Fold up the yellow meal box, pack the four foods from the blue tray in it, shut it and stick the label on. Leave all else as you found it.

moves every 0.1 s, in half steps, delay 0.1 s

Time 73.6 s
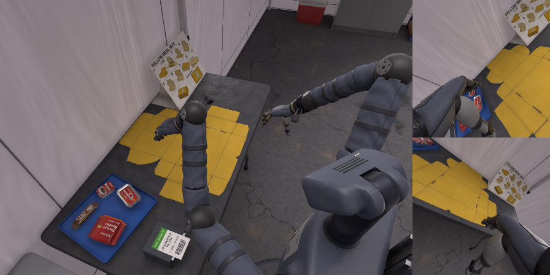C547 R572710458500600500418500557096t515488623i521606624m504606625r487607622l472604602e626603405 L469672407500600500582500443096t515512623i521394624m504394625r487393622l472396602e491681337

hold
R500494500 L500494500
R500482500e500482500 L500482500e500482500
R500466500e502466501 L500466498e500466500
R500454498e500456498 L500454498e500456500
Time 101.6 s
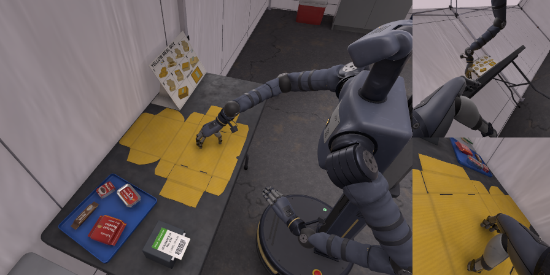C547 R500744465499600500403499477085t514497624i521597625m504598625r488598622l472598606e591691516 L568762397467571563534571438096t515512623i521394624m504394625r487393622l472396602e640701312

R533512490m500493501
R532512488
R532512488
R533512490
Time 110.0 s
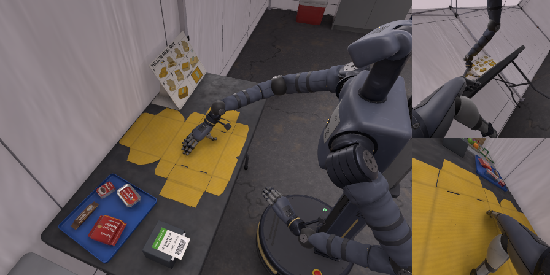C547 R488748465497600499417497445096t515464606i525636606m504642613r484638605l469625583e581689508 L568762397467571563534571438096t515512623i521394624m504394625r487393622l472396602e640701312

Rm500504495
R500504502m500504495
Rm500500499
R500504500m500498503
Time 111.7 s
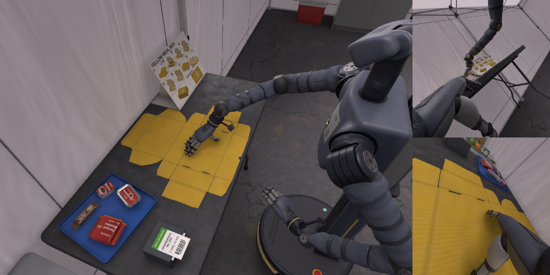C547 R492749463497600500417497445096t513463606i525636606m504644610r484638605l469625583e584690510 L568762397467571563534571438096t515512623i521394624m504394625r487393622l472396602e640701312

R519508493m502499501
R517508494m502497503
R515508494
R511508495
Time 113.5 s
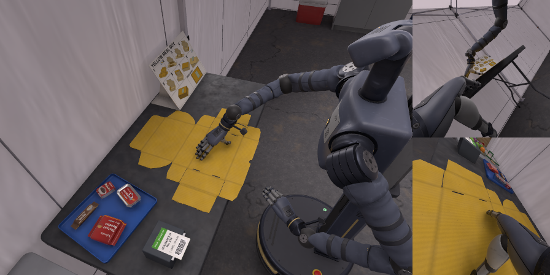C547 R506749457497600500417498445096t513463606i525636606m503644610r484638605l469625583e592693516 L568762397467571563534571438096t515512623i521394624m504394625r487393622l472396602e640701312

R536508487
R534508487
R534508487
R534508487
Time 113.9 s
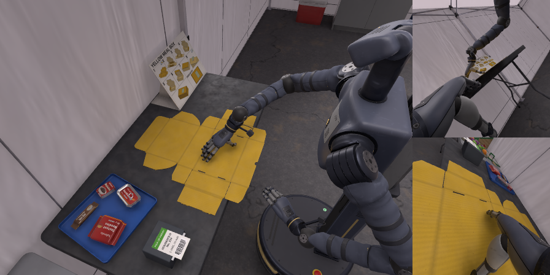C547 R513749454497600500417497445096t513463606i525636606m504641611r484638605l469625583e596694518 L568762397467571563534571438096t515512623i521394624m504394625r487393622l472396602e640701312

R532508488
R531508490m501498503
R527508491m501496505
R519508493
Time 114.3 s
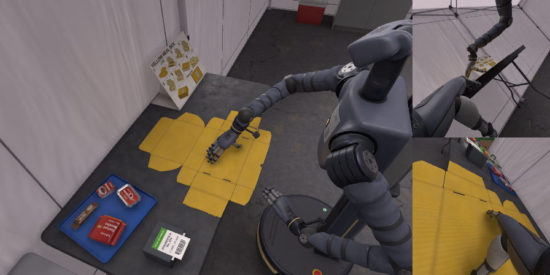C547 R519749452497600500417497445096t513463606i525636606m504642611r484638605l469625583e599696519 L568762397467571563534571438096t515512623i521394624m504394625r487393622l472396602e640701312

R512508497m502496505
Rm502497503
Rm503496503
hold
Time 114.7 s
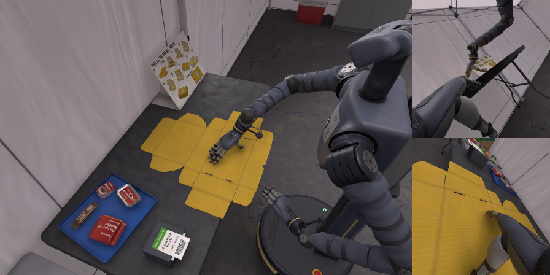C547 R521749451497600499417497445096t513463606i525636606m504643613r484638605l469625583e600696520 L568762397467571563534571438096t515512623i521394624m504394625r487393622l472396602e640701312

L498500500
L489506507
L479514516
L468520522
L464522528
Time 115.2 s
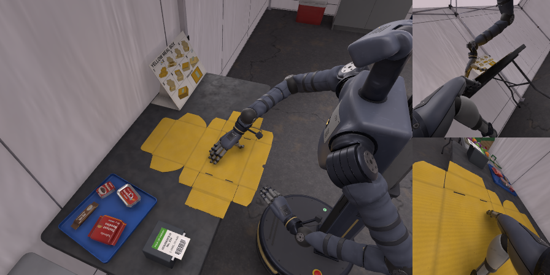C547 R521749451497600500417497445096t513463606i525636606m504643612r484638605l469625583e600696520 L565764400467571563534571438096t515512623i521394624m504394625r487393622l472396602e638703313

L464520528500502500500
L467516525
L474512521
L479508516
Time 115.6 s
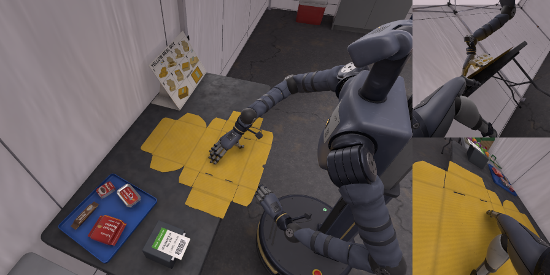C547 R521749451497600500417497445096t514463606i525636606m504643612r484638605l469625583e600696520 L557769406468571563533571438096t515512623i521394624m504394625r487393622l472396602e629711316

L487504514
L492504510499502502500
L498500507
L503494503500500500500
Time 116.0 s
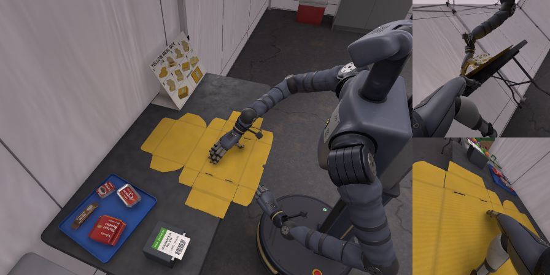C547 R521749451497600499417497445096t514463606i525636606m504643612r484638605l469625583e600696520 L555769408467571563532571437096t515512623i521394624m504394625r487393622l472396602e627713317

L512484497
L517472494
L515466494
L507464496498500499500
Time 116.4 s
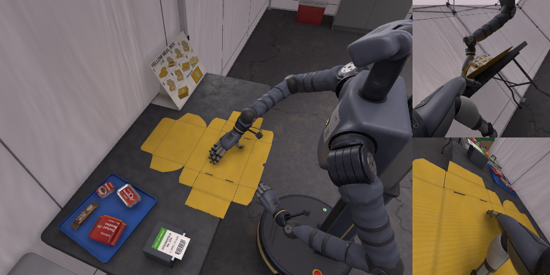C547 R521749451497600499417497445096t514463606i525636606m505643612r484638605l469625583e600696520 L557765408468571563533571437096t515512623i521394624m504395626r487393622l472396602e629711315

L501462498m500498499
Rm499500499 L498462499498500499500
Rm499501498 L494464501496500499500r500497499
R504512499m498502497 L492464502496500499500
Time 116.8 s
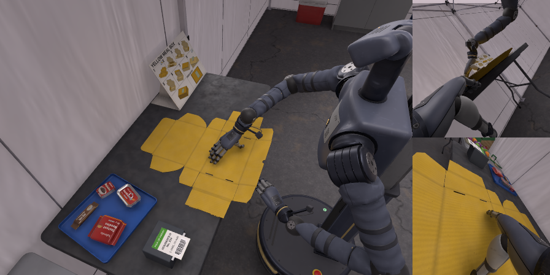C547 R521748451498600500417498445096t513463605i525636606m504643611r484638605l469625583e600696520 L558758407469573561534568435096t515512623i521394624m504394625r488396623l472396602e627707309

Rm499500499 L488464503496500499500r500495498
Rm500498502 L486466503496500499500
Rm503496505 L481468507495500497500r499495498
L476470510495502497500r499495498
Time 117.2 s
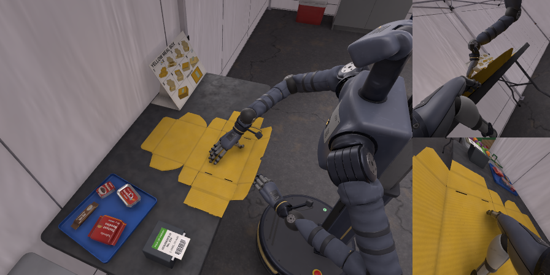C547 R521749451498600500417499445096t513463606i525636606m502645609r484638605l469625583e600696519 L555751407470576558535565433096t515512623i521394624m504393625r488395622l472397603e620704302

L474472511496502499500
L472474513496500499500l499496498
L470478514496500499500l499494497
L468482512496500499500r500497499l499493496
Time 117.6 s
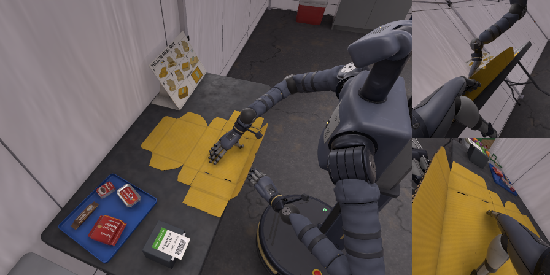C547 R521748451498600500417498445096t513463606i525636606m502644611r484638605l469625583e600696519 L550745410472578556536563431096t515512623i521394624m504393625r487393621l473400604e605702297

L467486510496500499500l498493496
L470488512496502499500l498493496
L474490511496502499500
L479494507l498494496
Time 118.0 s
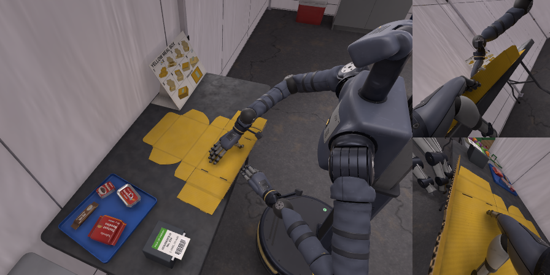C547 R521749451497600500417498445096t512463606i525636606m502644611r484638605l469625583e600696520 L544743412473580553537560429096t515512623i521394624m504393625r488392621l472395602e587700295

Rm503499500 L486498503498500500500
Rm505500499 Lr499498500
Rm506500498
Rm505498501 Ll499497498
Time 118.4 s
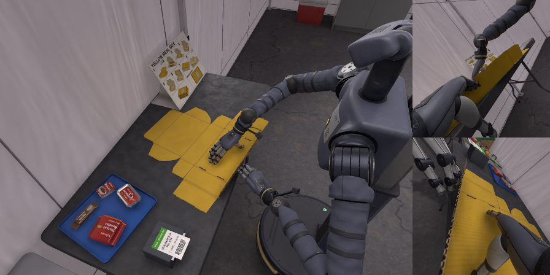C547 R521749451498600500417498445096t513463606i525636606m506645609r484638605l469625583e600696520 L542742412473581553537559428096t515512623i521394624m504393625r487392621l472394601e585699295

Rm503495503 Ll499497498
Rm499493506 Lr499499500
R504512499
R504516499500500498500 Ll499498498
R502518501m496498503
R502520501501502496500m494496505
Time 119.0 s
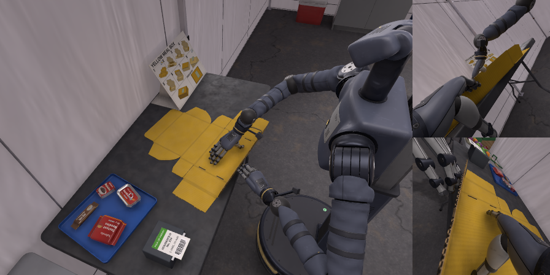C547 R521749451498600500417498444096t512463606i525636606m506644610r484638605l469625583e600696519 L542742412473581553537559428096t515512623i521394624m504393625r487393622l471395602e585699295

R502522501503502495500m493495505
Rm492492507 Lr500498499
R500522502502502493500m493489508
R501524504502502493500m495490507
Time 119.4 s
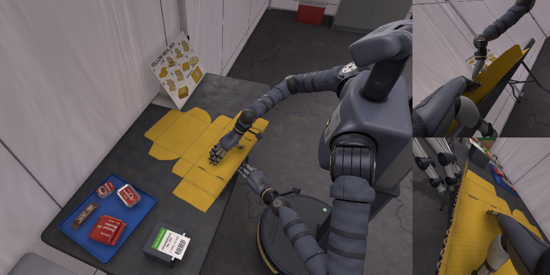C547 R521749450498600500417498444096t512463606i525636606m503645610r484638605l469625583e600696519 L543742412473580553537559429096t515512623i521394624m504393625r487393622l472396603e585699295

hold
Ll499495497
hold
hold
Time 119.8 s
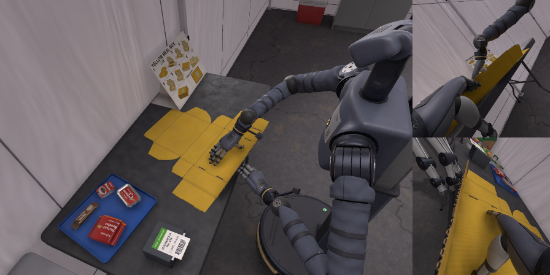C547 R521749450498600500418498443096t512463605i525636606m501645610r484638605l469625583e599696519 L542742412473580553537559429096t515512623i521394624m504393625r487393622l472396602e585699295

Lr500499499l500496497
hold
Ll500497498
Lr500500501
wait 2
L493504506
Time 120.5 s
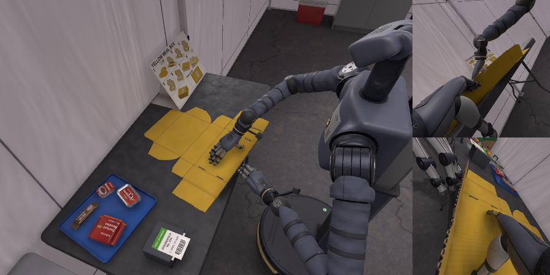C547 R521749450498600500418498443096t512463605i525636606m501645610r484638605l469625583e599696519 L542742412473580553537559429096t515512623i521394624m504393625r488393622l472395602e585699295

L490504511l499497498
L489502513r500500499e473502507
L485502516l499498499
L484500520
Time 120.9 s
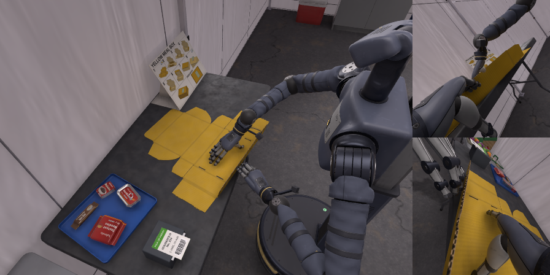C547 R521749450498600500418498443096t512463605i525636606m501645610r484638605l469625583e599696519 L541742414473580553537560429096t515512623i521394624m504393625r488394622l472395602e583700296

L484498520
L484498520l500499499
L482500519r499495499
L482504519l501501501
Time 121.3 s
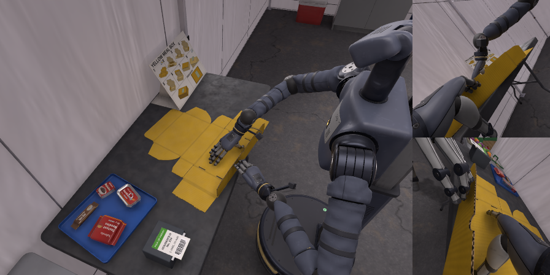C547 R521749450498600500418498443096t512463605i525636606m501645610r484638605l469625583e599696519 L539741418473580553537560429096t515512623i521394624m504393625r488398622l471393601e578701298

L482504519r499492498l501502502
L483506515r499491498l501503502
L484506510r499490498l500502501
L489504507r499490498
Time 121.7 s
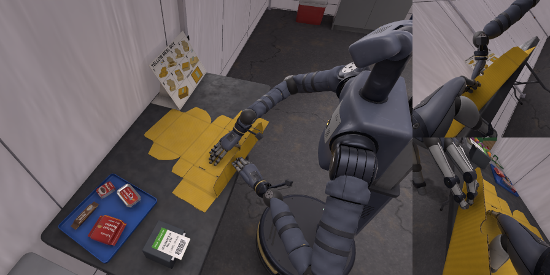C547 R521749450498600500418498443096t512463605i525636606m501645610r484638605l469625583e599696519 L536741421473580553537560429096t515512623i521394624m504393625r488397622l472397603e574703301

hold
Lr498493498
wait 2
L498504499
L503502495
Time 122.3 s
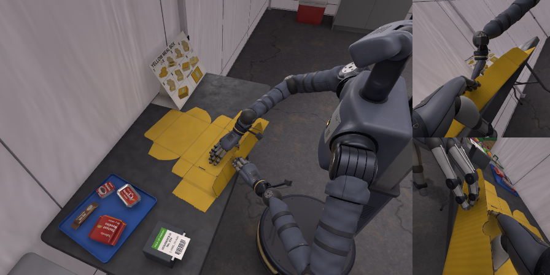C547 R521749450498600500418498443096t512463605i525636606m501645610r484638605l469625583e599696519 L536741421473580553537560429096t515512623i521394624m504393625r488392622l472399604e574703301

L508500490r498497498
L511500487
L515500486r498499499
L517500485
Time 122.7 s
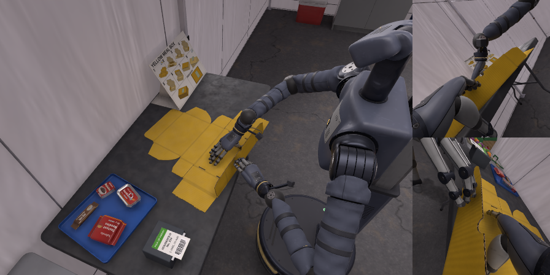C547 R521749450498600500418498443096t512463605i525636606m501645610r484638605l469625583e599696519 L539740419473580553536560428096t515512623i521394624m504393625r488390620l472399604e576702299

L516500484r499500501
L513500484r499501501
L510500489
L506500492r499501500
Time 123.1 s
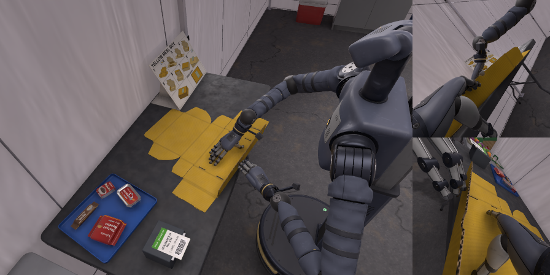C547 R521749450498600500418498443096t512463605i525636606m501645610r484638605l469625583e599696519 L543740415473580553537559428096t515512623i521394624m504393625r487392621l472399604e582699296

hold
hold
hold
L498502500
hold
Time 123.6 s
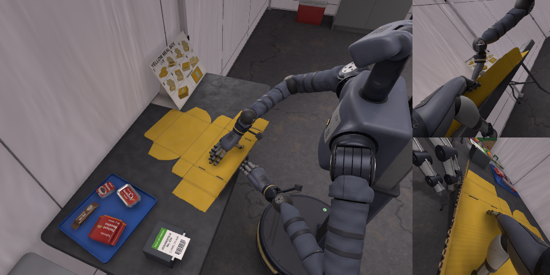C547 R521749450498600500418498443096t512463605i525636606m501645610r484638605l469625583e599696519 L544739414473581553537559428096t515512623i521394624m504393625r487393621l472399604e583699295

L503502495r500499500
L509504487
L516506482
L519508479
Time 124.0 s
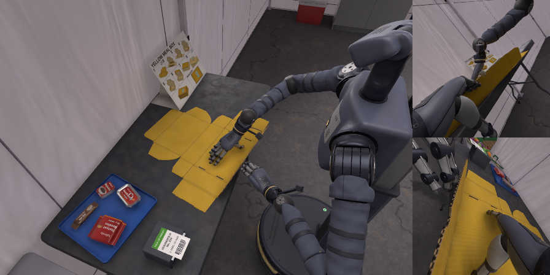C547 R521749450498600500418498443096t512463605i525636606m501645610r484638605l469625583e599696519 L546740413473581553537559428096t515512623i521394624m504393625r487393622l472399604e585698294

L523512476
L525514475
L525516475r500501500
L522520474
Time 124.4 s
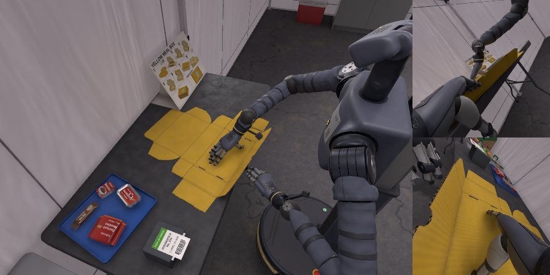C547 R521749450498600500418498443096t512463605i525636606m501645610r484638605l469625583e599696519 L552742407473580553537559428096t515512623i521394624m504393625r487392621l472399604e599696291

L520520474
L517518477
L512516481
L509514485
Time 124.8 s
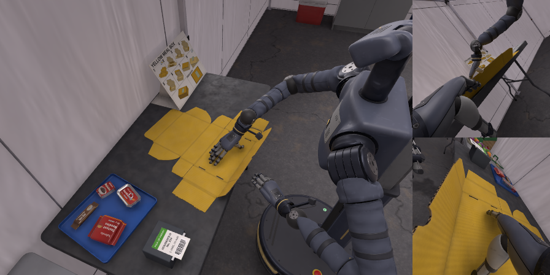C547 R521749450498600500418498443096t512463605i525636606m501645610r484638605l469625583e599696519 L556745402473580553537559428096t515512623i521394624m504393625r487394622l472399604e610695292

hold
hold
hold
L498502500
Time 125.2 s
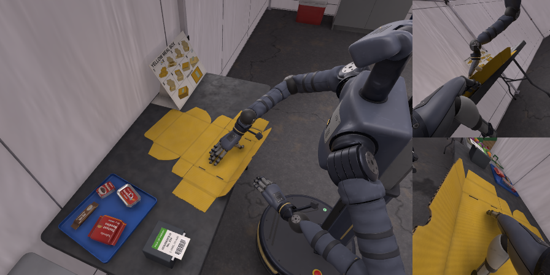C547 R521749450498600500418498443096t512463605i525636606m501645610r484638605l469625583e599696519 L557747400473581553537559428096t515512623i521394624m504393625r487394622l472399604e614694293

hold
R503520505
R503516505
R501514504
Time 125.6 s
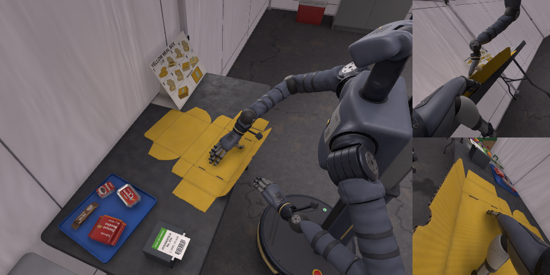C547 R521749450498600500418498443096t512463605i525636606m501645610r484638605l469625583e599696519 L558747400473581553537559428096t515512623i521394624m504393625r487394622l472399604e615694293

hold
R501512506m505495504
R503512503m508493505 L498500500
Rm510492506
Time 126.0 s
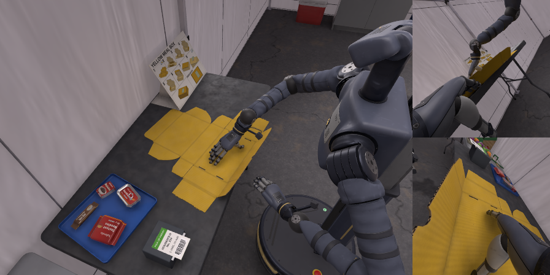C547 R521749450498600500417499444096t513463606i525636606m503646609r484638605l469625583e599696519 L557747400473581553537559428096t515512623i521394624m504393625r487394622l472399604e614694293

R506512499501498496500m508489508
R511512495501494496500m506487509
R513510493503490495500m502488509
R515512492503490495500
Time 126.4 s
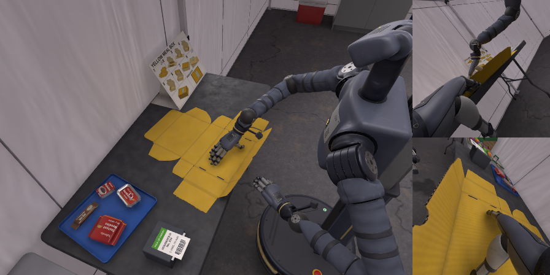C547 R522749450498600500418499442096t514463606i525636606m508644610r484638605l469625583e599696519 L557747400473581553537559428096t515512623i521394624m504393625r487394622l472399604e614694292

R515512492501488496500m495498502
R516512492500488494500m494497503
R516512492502488493500m495496504
R514510490503488495500m500493506
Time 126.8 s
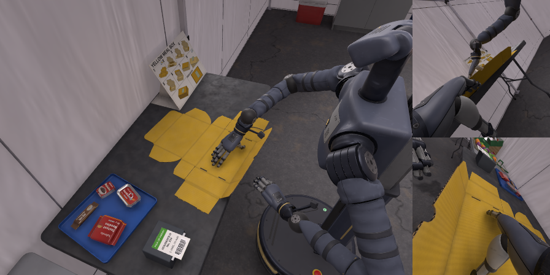C547 R524749449499600500423499436096t514463606i525636606m497646609r484638605l469625583e599695520 L557747400473581553537559428096t515512623i521394624m504393625r487394622l472399604e614694293

R514510490501488496500m509489509
R514510490501488496500
R513510493501488496500
R511510493
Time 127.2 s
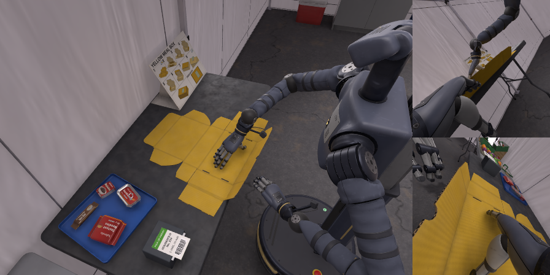C547 R526749447499600500428499431096t515463606i525636606m501645610r484638605l469625583e599695520 L557747400473581553537559428096t515512623i521394624m504393625r487394622l472399604e614694293

R511510495503492495500
Rm504498501
Rm506497502
Rm508495503
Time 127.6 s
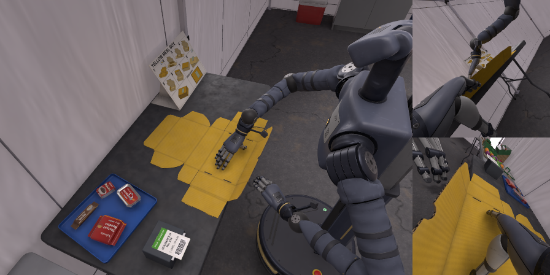C547 R527749446499600500430499429096t515463606i525636606m502645609r484638605l469625583e599695520 L557747400473581553537559428096t515512623i521394624m504393625r487394622l472399604e614694293

Rm510492505
R500500500500500500500m510489507
R498494500501498498500m508491507
R496490501
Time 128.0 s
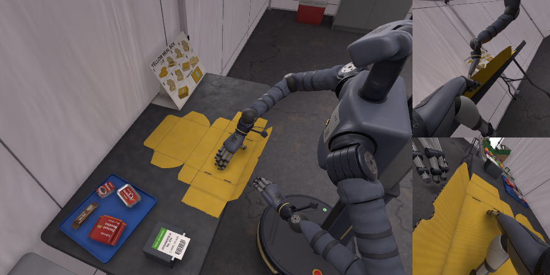C547 R526748446499600499430499429096t515463606i525636606m511640612r484638605l469625583e599694521 L557747400473581553537559428096t515512623i521394624m504393625r487394622l472399604e614694293

R489488505m490501501
R480488511m490503499
R505502497500500500500m490505496
Rm497502498
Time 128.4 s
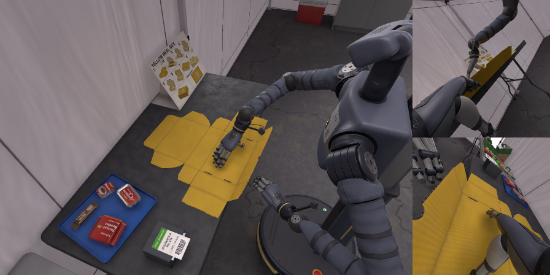C547 R524746448500600500430500428096t515463606i525636606m503641613r484638605l469625583e597693521 L557747400473581553537559428096t515512623i521394624m504393625r487394622l472399604e614694292

R507504496m501501499
Rm503500500
hold
R498498500
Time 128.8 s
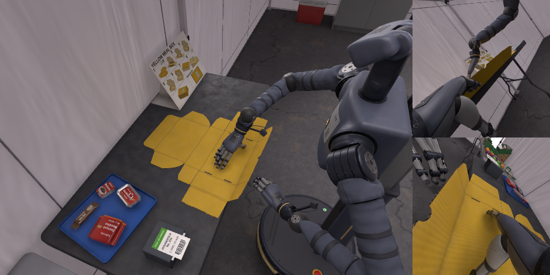C547 R526747447500600500430500428096t515463606i525636606m503643611r484638605l469625583e598694520 L557747400473581553537559428096t515512623i521394624m504393625r487394622l472399604e614694292

R495492503
R489488507
R480490509
R472492513
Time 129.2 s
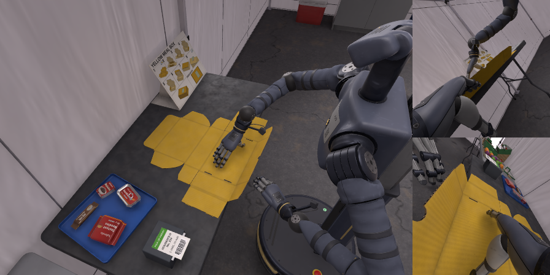C547 R524746448500600500430500428096t515463606i525636606m504643611r484638605l469625583e598693521 L557747400473581553537559428096t515512623i521394624m504393625r487394622l472399604e614694292

R465496517
R462498520
R462500520
R462500520
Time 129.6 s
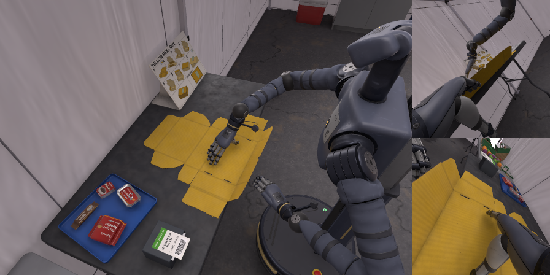C547 R516745451500600500430500428096t515463606i525636606m504643611r484638605l469625583e594691519 L557747400473581553537559428096t515512623i521394624m504393625r487394622l472399604e614694293

R465502517
R472504513
R482510509
R489512507
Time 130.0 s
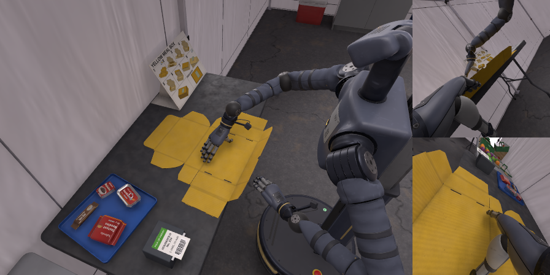C547 R510746455500600500430500428096t515463606i525636606m504643611r484638605l469625583e591690517 L557747400473581553537559428096t515512623i521394624m504393625r487394622l472399604e614694293

hold
hold
R500500500
R500504500
R500510500
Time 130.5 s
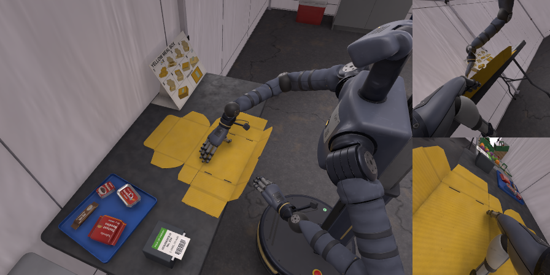C547 R509747456500600500430500428096t515463606i525636606m504643611r484638605l469625583e590691516 L557747400473581553537559428096t515512623i521394624m504393625r487394622l472399604e614694293

R500514500
R500514500
R500516500m500498502
R500516500m500496504
